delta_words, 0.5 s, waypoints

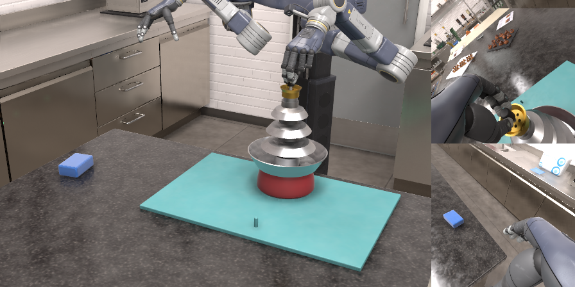R -190 442 1951, 3 91 -42, -100 0 -7, 96, tips 15 -12 123, 21 106 124, 4 106 125, -13 107 122, -28 104 102. L 203 446 1497, -14 98 -12, 56 18 81, 9, tips 15 -36 123, 24 -61 125, 6 -59 124, -10 -43 56, -22 -42 51. Base. Camera 776, 0 39 92, 100 0 0

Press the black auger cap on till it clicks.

R right 0 L down 12 away 1 close 9t503477491i497515494m500511495r500500500l501501501 B500500500
